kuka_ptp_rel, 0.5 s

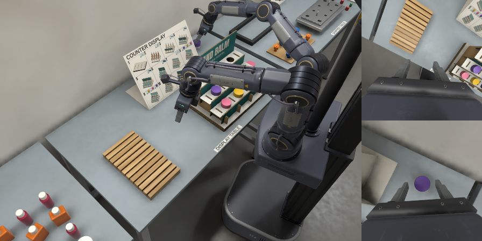R joints 24 63 8 39 -12 51 -37, 718 -414 84, 41 11 -91, 27 -96 0, 72. L joints -11 3 -17 95 -20 68 6, 435 335 327, 20 3 -98, 15 -99 0, 61. Torso joints 582. Base. Camera 97 983 1183, 29 -56 -78, -89 -46 0

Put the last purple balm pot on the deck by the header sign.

R: PTP_REL {A1 0.57, A2 3.38, A3 0.02, A4 -1.80, A5 0.08, A6 -1.40, A7 -0.76}
R: GRIP(31.7)
